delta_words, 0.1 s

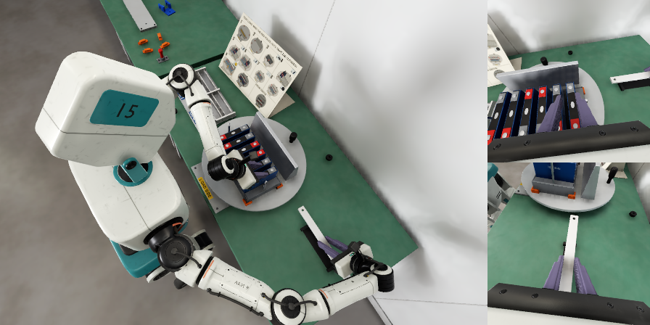R 367 1007 156, -29 82 50, 87 0 50, 25. L 122 902 398, 56 76 32, 49 0 -87, 33. Base. Camera 1096, 6 90 43, 100 -6 0

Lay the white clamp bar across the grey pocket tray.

R left 11 up 41 away 12 tipaway 0 close 25 L left 7 up 22 away 28 cw 1 open 15 B500500500
